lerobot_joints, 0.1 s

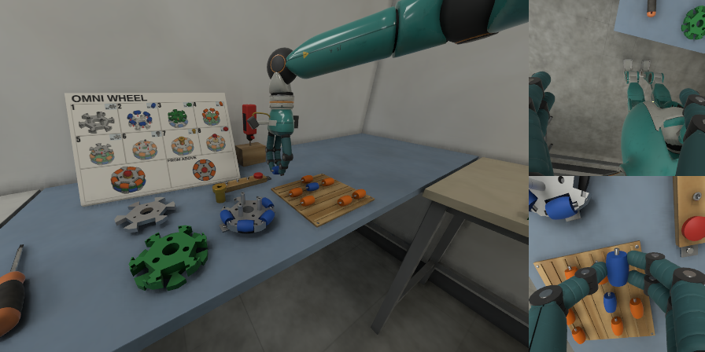R joints 73 72 -72 83 -83 79 -134, 489 -371 84, -7 7 -100, 93 -35 -8, 17, tips 0 -17 146, 12 17 147, -12 17 147. L joints 128 79 -78 102 -54 109 -33, 361 239 453, 0 0 -100, 0 -100 0, 126, tips 0 75 145, 12 -74 147, -12 -74 147. Torso joints 482. Base. Head -40 26. Camera 178 -59 269, 69 -58 -43, -64 -77 0
{"right_j1.pos": 72.7, "right_j2.pos": 72.0, "right_j3.pos": -71.7, "right_j4.pos": 82.9, "right_j5.pos": -83.4, "right_j6.pos": 79.3, "right_j7.pos": -134.1, "right_grip.pos": 14, "right_thumb_x.pos": 0.0, "right_thumb_y.pos": -17.2, "right_thumb_z.pos": 145.6, "right_index_x.pos": 11.5, "right_index_y.pos": 17.4, "right_index_z.pos": 146.5, "right_middle_x.pos": -11.5, "right_middle_y.pos": 17.3, "right_middle_z.pos": 146.7, "left_j1.pos": 127.9, "left_j2.pos": 78.8, "left_j3.pos": -78.3, "left_j4.pos": 102.0, "left_j5.pos": -53.8, "left_j6.pos": 109.0, "left_j7.pos": -33.1, "left_grip.pos": 100, "left_thumb_x.pos": 0.0, "left_thumb_y.pos": 75.1, "left_thumb_z.pos": 145.4, "left_index_x.pos": 11.5, "left_index_y.pos": -74.1, "left_index_z.pos": 146.5, "left_middle_x.pos": -11.5, "left_middle_y.pos": -74.1, "left_middle_z.pos": 146.5, "t1.pos": 482.0, "forward.pos": 0.0, "left.pos": 0.0, "turn_left.pos": 0.0, "pan.pos": -40.0, "tilt.pos": 25.7}

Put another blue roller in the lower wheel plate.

{"right_j1.pos": 74.0, "right_j2.pos": 66.3, "right_j3.pos": -70.6, "right_j4.pos": 76.5, "right_j5.pos": -74.3, "right_j6.pos": 83.5, "right_j7.pos": -125.7, "right_grip.pos": 2, "right_thumb_x.pos": 0.0, "right_thumb_y.pos": -5.7, "right_thumb_z.pos": 141.6, "right_index_x.pos": 11.5, "right_index_y.pos": 8.5, "right_index_z.pos": 143.6, "right_middle_x.pos": -11.5, "right_middle_y.pos": 8.4, "right_middle_z.pos": 143.8, "left_j1.pos": 127.7, "left_j2.pos": 78.7, "left_j3.pos": -78.3, "left_j4.pos": 102.0, "left_j5.pos": -53.8, "left_j6.pos": 108.9, "left_j7.pos": -33.2, "left_grip.pos": 100, "left_thumb_x.pos": 0.0, "left_thumb_y.pos": 75.1, "left_thumb_z.pos": 145.4, "left_index_x.pos": 11.5, "left_index_y.pos": -74.1, "left_index_z.pos": 146.5, "left_middle_x.pos": -11.5, "left_middle_y.pos": -74.1, "left_middle_z.pos": 146.5, "t1.pos": 482.3, "forward.pos": 0.0, "left.pos": -0.1, "turn_left.pos": 0.0, "pan.pos": -40.0, "tilt.pos": 25.7}
